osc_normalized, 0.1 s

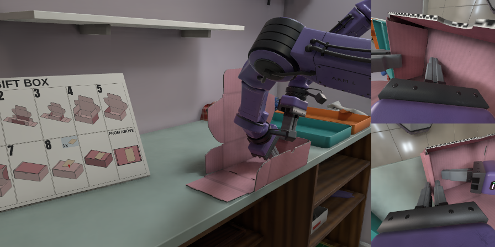R 521 -135 873, 1 28 -96, 4 96 28, 12. L 524 -73 815, -3 -70 -72, 3 72 -70, 0. Base. Camera 50 878 1166, 64 -73 -23, -75 -67 2

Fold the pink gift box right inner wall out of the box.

[0.000, 0.000, -0.006, -0.011, 0.003, 0.012, 1.00, 0.000, 0.000, 0.000, 0.000, 0.000, 0.000, 0.99, 0.000, 0.000, 0.000]
